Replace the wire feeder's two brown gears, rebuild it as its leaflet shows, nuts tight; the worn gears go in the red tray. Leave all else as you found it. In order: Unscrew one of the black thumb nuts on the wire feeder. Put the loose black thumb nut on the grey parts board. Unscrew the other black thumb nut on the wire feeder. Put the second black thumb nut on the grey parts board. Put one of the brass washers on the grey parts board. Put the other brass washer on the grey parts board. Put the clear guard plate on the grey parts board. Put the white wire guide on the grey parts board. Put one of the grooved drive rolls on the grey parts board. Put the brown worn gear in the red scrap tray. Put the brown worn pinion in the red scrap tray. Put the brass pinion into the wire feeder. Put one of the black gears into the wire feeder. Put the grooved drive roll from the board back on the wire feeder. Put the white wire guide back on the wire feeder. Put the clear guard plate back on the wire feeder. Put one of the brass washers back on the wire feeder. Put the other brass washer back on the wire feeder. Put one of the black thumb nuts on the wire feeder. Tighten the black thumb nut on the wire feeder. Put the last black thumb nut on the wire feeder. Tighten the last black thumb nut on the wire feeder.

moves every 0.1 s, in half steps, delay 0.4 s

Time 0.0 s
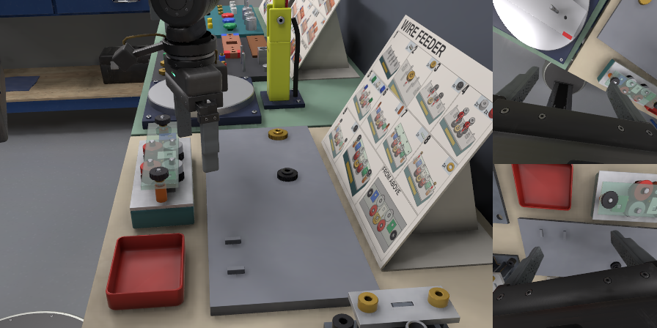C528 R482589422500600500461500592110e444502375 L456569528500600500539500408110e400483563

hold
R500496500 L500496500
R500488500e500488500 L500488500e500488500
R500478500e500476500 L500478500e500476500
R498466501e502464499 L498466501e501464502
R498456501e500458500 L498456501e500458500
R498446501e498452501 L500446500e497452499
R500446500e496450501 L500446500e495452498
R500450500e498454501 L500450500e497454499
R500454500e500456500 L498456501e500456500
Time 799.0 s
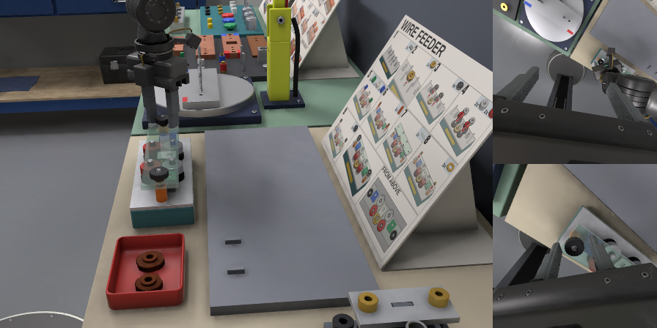C528 R458607489501600501583500444042e484522438 L456519528500600500539500408110e401434564

hold
R500500500500500500497
hold
R500500500500500500497
hold
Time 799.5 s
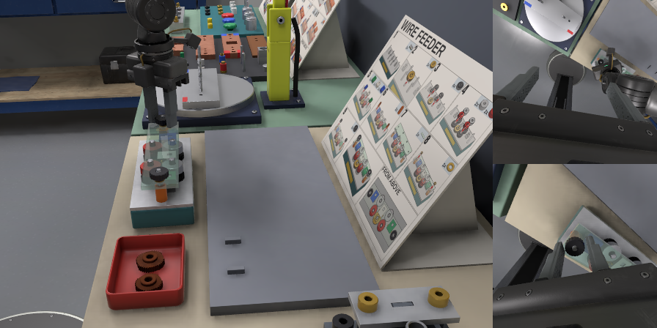C528 R458607489501600501583500444036e484522438 L456519528500600500539500408110e401434564

R500500500500500500497
hold
hold
R500500500500500500497
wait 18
R500500500500518500500
R500500500500550500500
R500500500500574500500
R500500500500584500500
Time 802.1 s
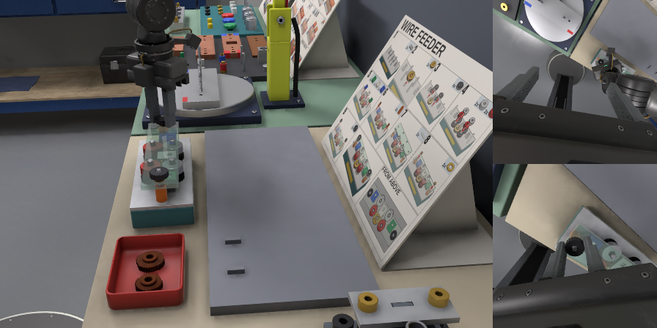C528 R458607489501600501583500444029e484522438 L456519528500600500539500408110e401434564

R500500500500586500507
R500500500500586500500
R500500500500584500507
R500500500500584500500
R500500500502586499500
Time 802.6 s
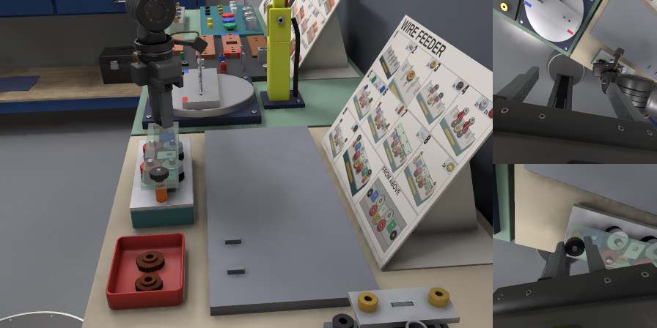C528 R458607489501600501544500410029e484524438 L456519528500600500539500408110e401434564

R498500501502586499500
R500500500501586502500
R500500500501584502500
R500500500499470498500
hold
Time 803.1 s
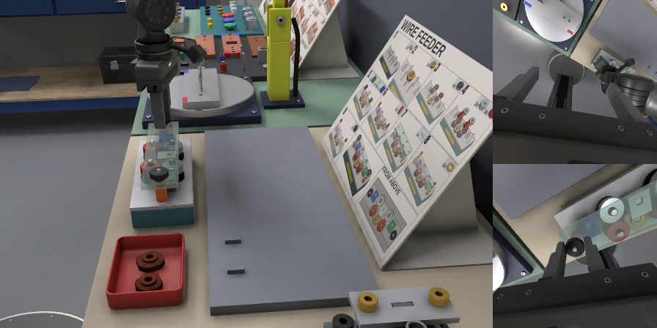C528 R458607489502600500471500404030e484526438 L456519528500600500539500408110e401434564

hold
hold
hold
R500500500500500500516
hold
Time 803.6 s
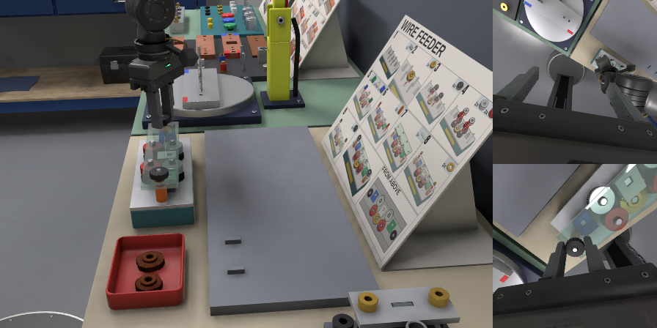C528 R458607489502600500462500408029e484525438 L456519528500600500539500408110e401434564

hold
hold
hold
hold
hold
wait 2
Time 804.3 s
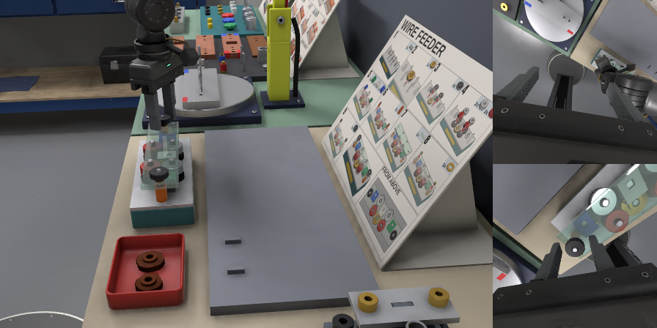C528 R458607489502600500462500408045e484525438 L456519528500600500539500408110e401434564

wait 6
R498500501501500502500e502492499
hold
R500498500e503486501
R500498500501500502500
Re502488499
hold
R500500500
hold
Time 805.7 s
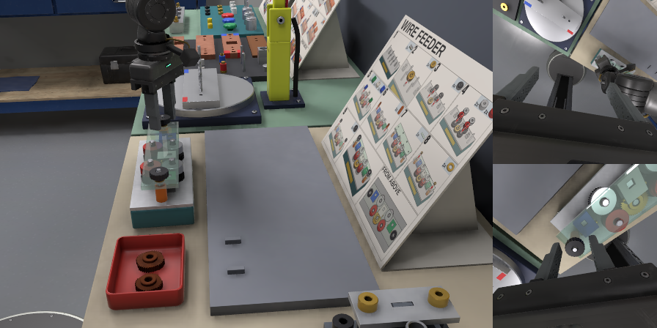C528 R458607489501600500462500407045e484523438 L456519528500600500539500408110e401433564

hold
R500500500500486500500
R500500500500462500500
R499500498500442500500
R500500500500436500500
R500500500500434500500
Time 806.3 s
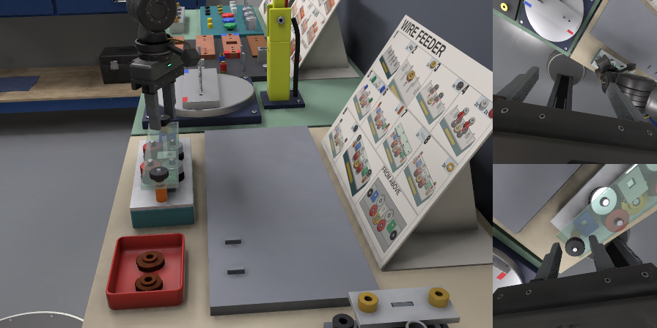C528 R458607489500600500465500406045e484522438 L456519528500600500539500408110e401433564

R500498500500434500500
R500498500500450500500
R500500500500474500500
hold
R498500501
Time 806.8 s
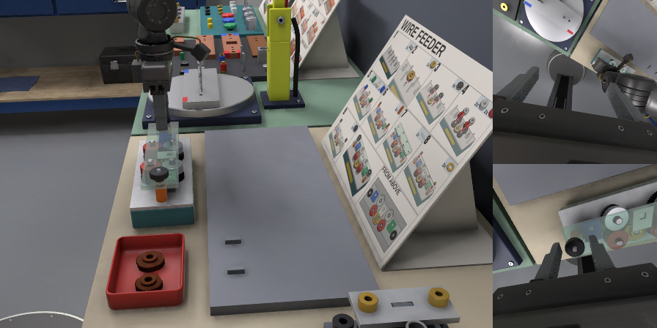C528 R458607489500600500519500402045e484521438 L456519528500600500539500408110e401433564

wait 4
R500500500500500500493
hold
hold
R500500500500500500493
hold
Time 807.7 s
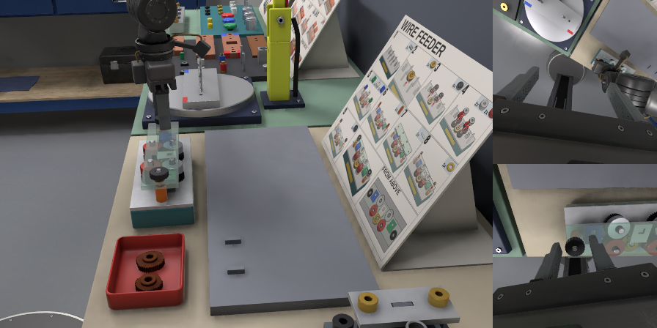C528 R458607489500600500530500405044e484521438 L456519528500600500539500408110e401433564

R500500500500500500493
hold
hold
hold
R498500501500500500493
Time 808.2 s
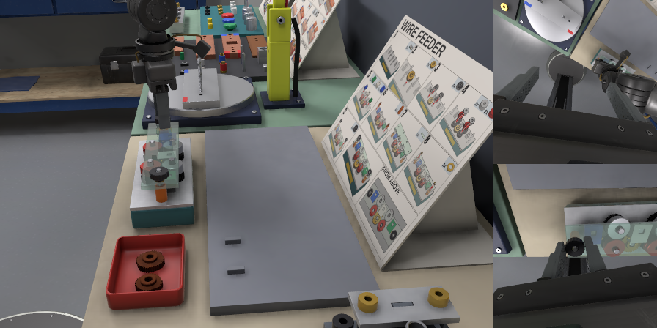C528 R458607489500600500530500405029e484521438 L456519528500600500539500408110e401433564

R498500501500500500504
hold
hold
hold
R500500500
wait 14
R500500500500504500500
R500500500500514500500
R500500500500522500500
R500500500500524500500
R500500500500524500500
R500500500500524500500
R500500500500524500500
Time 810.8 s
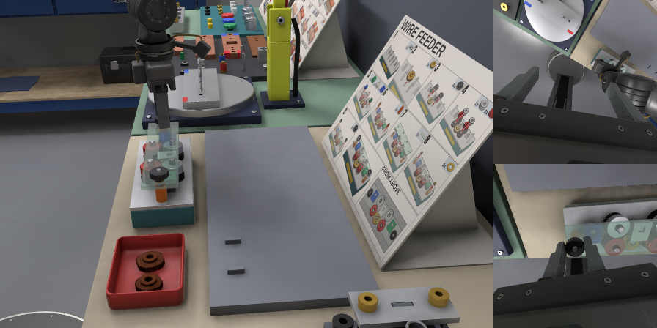C528 R458607489500600500523500403029e484522438 L456519528500600500539500408110e401433564

R500500500500524500500
R500500500500522500500
R500500500500522500500
R500500500500524500500
R498500501500524500500
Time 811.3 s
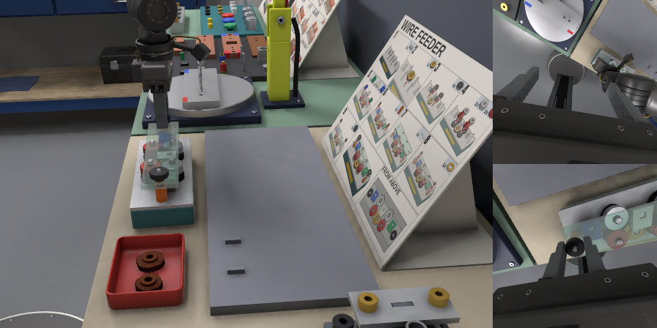C528 R458607489500600500502500400028e484522438 L456519528500600500539500408110e401433564

R498500501500524500500
R498500501500524500500
R500500500500526500500
R500500500500522500500
R500500500500516500500
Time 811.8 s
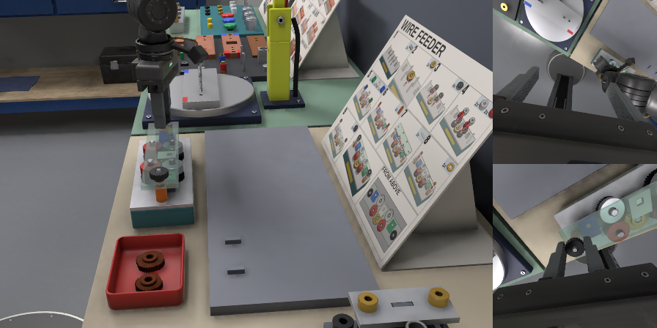C528 R458607489500600500483500401028e484523438 L456519528500600500539500408110e401433564

R500500500500512500500
R500500500500510500500
R500500500500510500500
R500500500500510500500
R500500500500508500500
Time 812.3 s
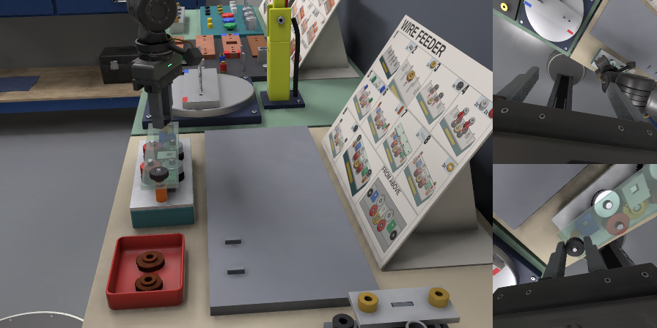C528 R458607489500600500468500405029e484523438 L456519528500600500539500408110e401433564

R500500500500508500500
R500500500500510500500
R500500500500512500500
R500500500500518500500
R500500500500522500500
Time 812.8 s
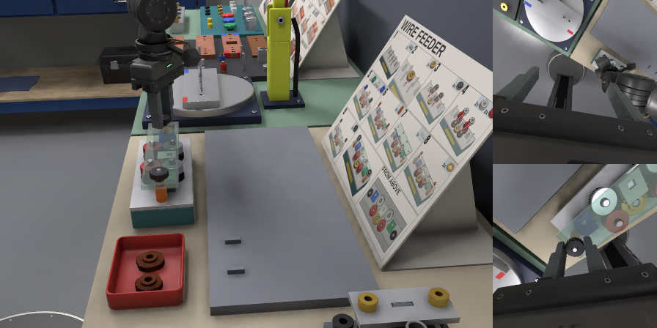C528 R458607489500600500462500407029e484523438 L456519528500600500539500408110e401433564

R500500500500524500500
R500500500500524500500
R500500500500524500500
R500500500500520500500
hold
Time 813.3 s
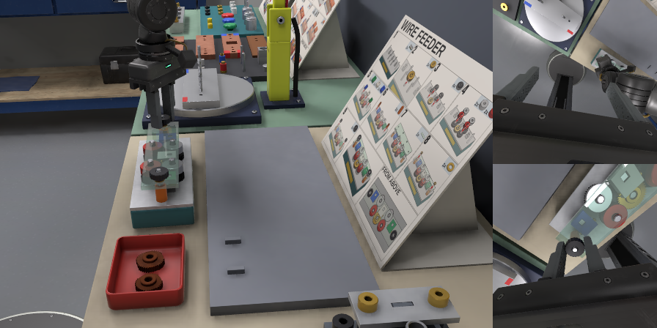C528 R458607489500600500449500414029e484524438 L456519528500600500539500408110e401433564

hold
hold
R498500501500514500500
R498500501500540500500
R500500500502562499500
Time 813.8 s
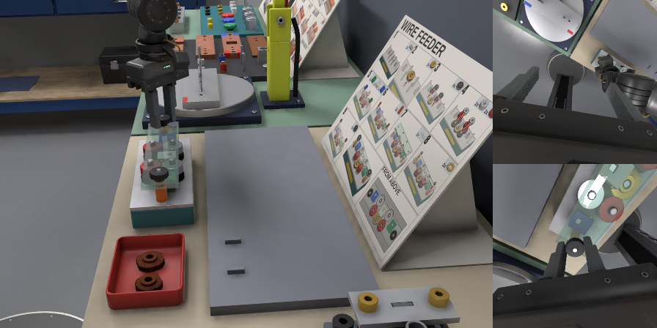C528 R458607489500600500438500422028e484524437 L456519528500600500539500408110e401433564

R499500498500572500500
R499500498500574500500
R500500500500572500500
R500500500500570500500
R500500500500570500500
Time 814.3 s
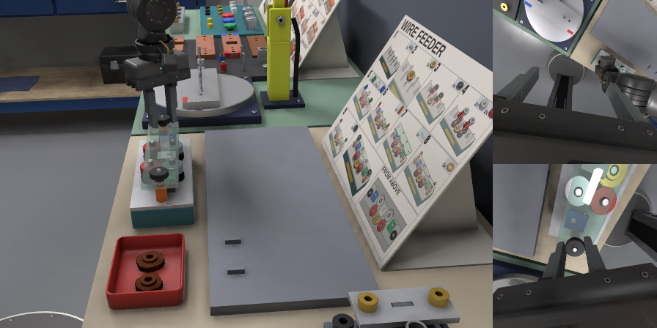C528 R458607489500600500414501449030e484525437 L456519528500600500539500408110e401433564

R500500500500574500500
R500500500500474500500
hold
hold
hold
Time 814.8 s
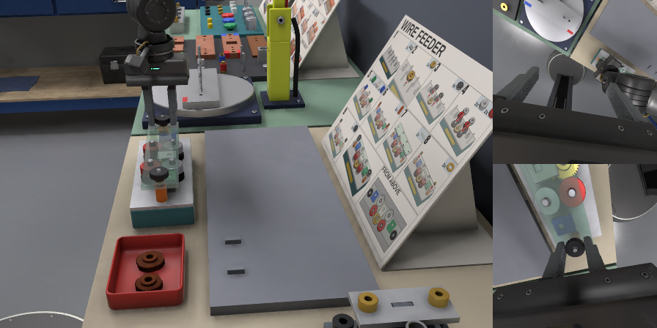C528 R458607489500600500400500509029e483526437 L456519528500600500539500408110e401433564

hold
R500500500500500500516
hold
hold
hold
hold
